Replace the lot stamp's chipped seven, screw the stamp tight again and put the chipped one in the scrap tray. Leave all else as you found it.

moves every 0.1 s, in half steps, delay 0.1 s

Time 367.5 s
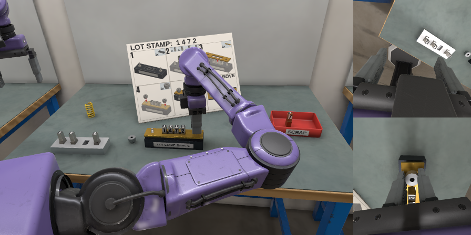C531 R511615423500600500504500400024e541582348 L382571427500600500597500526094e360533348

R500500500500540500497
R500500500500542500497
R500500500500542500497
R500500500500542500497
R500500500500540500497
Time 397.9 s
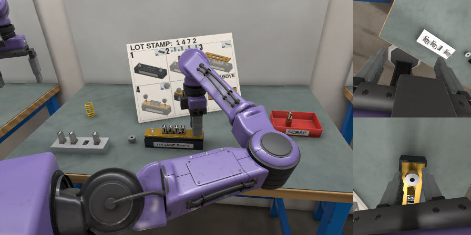C531 R511616423500600501517500401037e541582348 L383571427500600500597500526094e360533348

R500500500
hold
hold
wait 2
R499500498502500499497
R499500498502500499497
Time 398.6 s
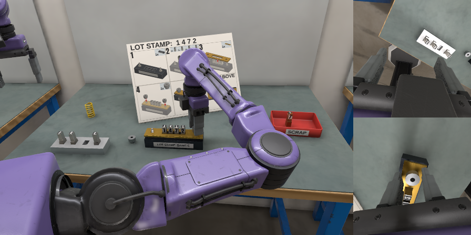C531 R511616423500600501528500404037e541582348 L383571427500600500597500526094e360533348

R499500498500500500497
hold
R500500500500500500497
hold
R500498500500500500497
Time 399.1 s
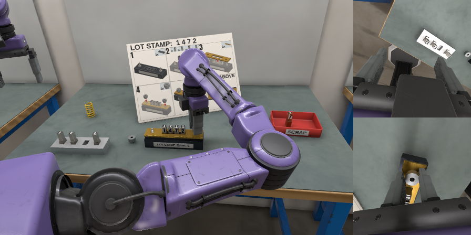C531 R510616423501600501528501404028e541583347 L383571427500600500597500526094e360533348

hold
R500498500500500500497
R500500500
R500500500500500500497
R500500500500500500497
R500500500500500500497
R500500500500500500497
R500500500500500500497
R500500500500500500497
R500500500500500500497
R500500500500500500497
R500500500500500500497
R500500500500500500497
R500500500500500500497
R500500500500500500497
R500500500500500500497
R500500500500500500497
R500500500500500500497
R500500500500500500497
R500500500500500500497
R500500500500500500497
R500500500500500500497
R500500500500500500497
R500500500500500500497
R500500500500500500497
hold
R500500500500502500497
R500500500500528500497
R500500500500560500497
